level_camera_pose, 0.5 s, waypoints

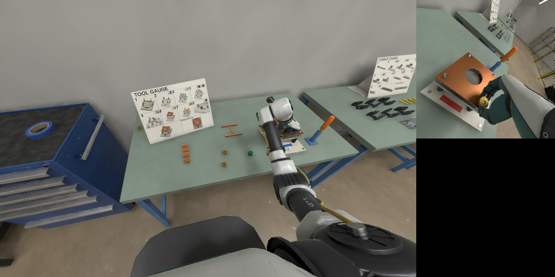R 396 539 510, -1 100 1, 96 0 26, 19, tips 14 29 124, 23 64 125, 6 64 125, -10 42 56, -22 41 51. Base. Head -12 48. Camera 1502, 0 75 66, 100 0 0
R599635378499600501596500526019t500500500i500500500m500500500r500500500l500500500 B500500500 E500500

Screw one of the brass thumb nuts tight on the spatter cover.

R599635378501600500599499485005t502521493i499492498m500491496
